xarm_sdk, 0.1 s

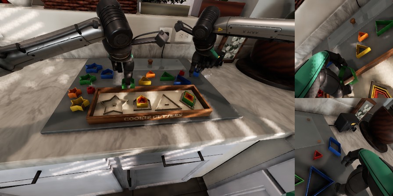R 566 -303 82, 2 0 -100, 51 -86 1, 51, tips 15 15 124, 23 81 125, 6 81 125, -10 40 65, -21 39 59. L 522 5 82, 0 1 -100, -100 5 0, 46, tips 15 -17 125, 25 -78 126, 6 -77 125, -10 -41 56, -22 -41 51. Base. Head -11 31. Camera 164 10 317, 72 -17 -67, -18 -98 6
right.set_servo_cartesian([565.7, -303.0, 82.4, 179.3, -1.1, 30.5])
right.set_gripper_position(453)
right.move_thumb(15.2, 14.5, 124.4)
right.move_index(23.2, 80.7, 125.4)
right.move_middle(6.5, 80.8, 125.0)
right.move_ring(-9.8, 40.3, 65.0)
right.move_little(-21.4, 39.4, 59.0)
left.set_servo_cartesian([522.1, 5.5, 82.3, -179.9, 0.4, -92.8])
left.set_gripper_position(407)
left.move_thumb(15.0, -16.6, 124.5)
left.move_index(24.6, -77.7, 125.5)
left.move_middle(6.0, -77.2, 125.0)
left.move_ring(-9.7, -41.3, 56.4)
left.move_little(-21.8, -41.3, 51.0)
base.move(0.0, 0.0, 0.0)
head.move(-10.6, 31.5)

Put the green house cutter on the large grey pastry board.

right.set_servo_cartesian([515.5, -270.2, 81.2, 179.7, -0.7, 30.4])
right.set_gripper_position(437)
right.move_thumb(15.2, 13.5, 124.4)
right.move_index(23.1, 79.8, 125.4)
right.move_middle(6.5, 79.0, 125.4)
right.move_ring(-9.8, 40.3, 66.4)
right.move_little(-21.2, 38.7, 60.1)
left.set_servo_cartesian([555.2, 25.1, 82.6, -179.7, 0.3, -93.0])
left.set_gripper_position(275)
left.move_thumb(15.9, -30.4, 122.6)
left.move_index(23.5, -69.6, 124.7)
left.move_middle(6.3, -71.1, 123.8)
left.move_ring(-10.7, -43.2, 55.6)
left.move_little(-21.5, -41.4, 50.8)
head.move(-10.5, 31.5)
